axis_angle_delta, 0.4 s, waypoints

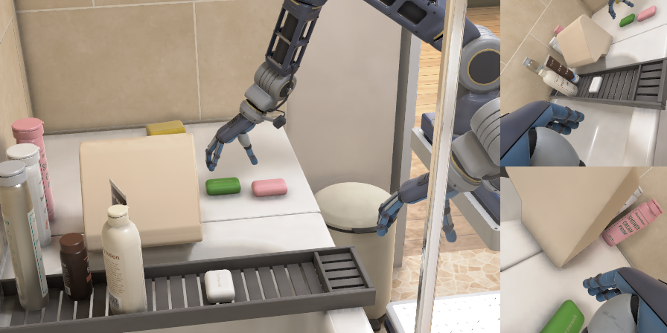R 708 -250 87, 0 0 -100, 100 7 0, 81, tips 12 -11 103, 18 89 104, 4 89 106, -11 90 103. L 489 342 248, 0 0 -100, -87 50 0, 81, tips 13 10 103, 18 -89 104, 3 -89 105, -11 -90 102. Camera 869 1282 869, -12 -88 -46, -99 14 -2

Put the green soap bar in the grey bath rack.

right position: 2.0 -2.5 -3.2; rotation: 0.01 -0.02 -1.00 4.1; thumb: 0.0 -0.1 0.0; index: 0.0 0.1 0.0; middle: 0.0 -0.1 0.0; ring: 0.0 -0.1 0.0
left position: 0.0 0.0 0.0
